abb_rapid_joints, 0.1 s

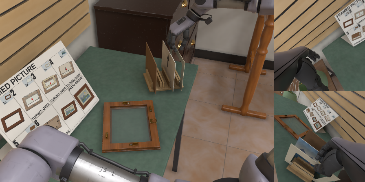R joints 0 45 84 70 -57 -44, 447 -500 1024, -1 0 -100, 85 52 0, 12, tips 15 33 124, 22 60 125, 5 60 125, -12 61 122, -31 62 109. L joints 22 23 85 23 -70 -2, 592 425 1119, 0 0 -100, -100 0 0, 96, tips 15 12 123, 26 -105 124, 5 -106 125, -16 -106 122, -40 -102 103. Torso joints 713. Camera 247 604 1667, 26 -74 -62, -94 -33 -1
T_ROB_R: MoveAbsJ [-0.3,45.0,84.0,69.9,-56.9,-44.1], vmax, fine, tool0;
T_ROB_R: g_MoveTo 11.7;
T_ROB_R: Set_thumb [15.1,33.5,124.5];
T_ROB_R: Set_index [21.6,60.1,124.8];
T_ROB_R: Set_middle [5.0,60.4,125.4];
T_ROB_R: Set_ring [-12.0,60.8,121.7];
T_ROB_R: Set_little [-31.2,61.9,109.1];
T_ROB_L: MoveAbsJ [22.0,22.5,84.8,23.1,-70.2,-2.1], vmax, fine, tool0;
T_ROB_L: g_MoveTo 96.0;
T_ROB_L: Set_thumb [15.0,11.9,123.1];
T_ROB_L: Set_index [25.9,-105.4,124.4];
T_ROB_L: Set_middle [5.0,-106.2,125.3];
T_ROB_L: Set_ring [-16.1,-106.3,121.7];
T_ROB_L: Set_little [-39.7,-102.0,103.2];
Set_torso [712.6];

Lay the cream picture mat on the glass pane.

T_ROB_R: MoveAbsJ [0.1,44.3,82.9,69.7,-56.8,-45.1], vmax, fine, tool0;
T_ROB_R: g_MoveTo 11.3;
T_ROB_R: Set_thumb [15.4,33.8,124.1];
T_ROB_R: Set_index [21.4,60.3,124.9];
T_ROB_R: Set_middle [5.0,60.3,124.7];
T_ROB_R: Set_ring [-12.3,61.1,121.7];
T_ROB_R: Set_little [-31.6,61.8,109.2];
